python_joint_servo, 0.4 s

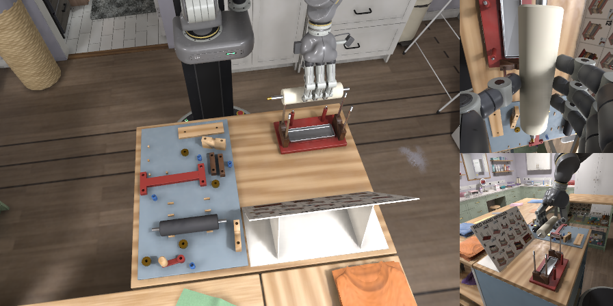R joints -2 11 44 113 -40 60 43, 462 304 276, 26 -1 -97, 97 0 26, 40, tips 0 -32 175, 30 31 178, 0 31 178, -30 31 178. Torso joints 806. Base. Camera 1158 -5 1055, -54 4 -84, 13 99 -4
arm.servo_j([-0.043, 0.188, 0.774, 1.968, -0.706, 1.055, 0.755])
arm.gripper.move(0.040)
arm.move_thumb(0.000, -0.032, 0.175)
arm.move_index(0.030, 0.031, 0.178)
arm.move_middle(0.000, 0.031, 0.178)
arm.move_ring(-0.030, 0.031, 0.178)
torso.move(0.806)
base.move(0.000, 0.000, 0.000)

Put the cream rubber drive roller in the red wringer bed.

arm.servo_j([-0.163, 0.337, 0.746, 2.018, -0.867, 0.929, 1.039])
arm.gripper.move(0.025)
arm.move_thumb(0.000, -0.009, 0.167)
arm.move_index(0.030, 0.019, 0.174)
arm.move_middle(0.000, 0.018, 0.174)
arm.move_ring(-0.030, 0.017, 0.174)
